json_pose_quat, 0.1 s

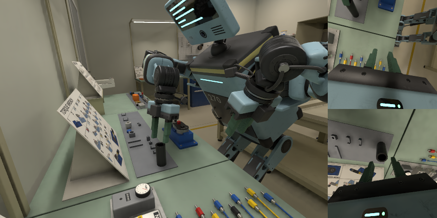R 479 142 109, 20 9 -97, -42 91 0, 48. L 315 319 174, 0 -46 -89, -100 0 0, 30. Base. Camera 631 651 368, -31 -91 -28, -94 34 -6
{"right": {"position": [0.479, 0.142, 0.109], "rotation": [0.110, -0.216, 0.970, 0.022], "gripper": 0.048}, "left": {"position": [0.315, 0.319, 0.174], "rotation": [0.168, 0.688, -0.685, 0.170], "gripper": 0.030}, "base": [0.000, 0.000, 0.000]}

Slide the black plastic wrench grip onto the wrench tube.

{"right": {"position": [0.480, 0.143, 0.105], "rotation": [0.112, -0.215, 0.970, 0.026], "gripper": 0.051}}
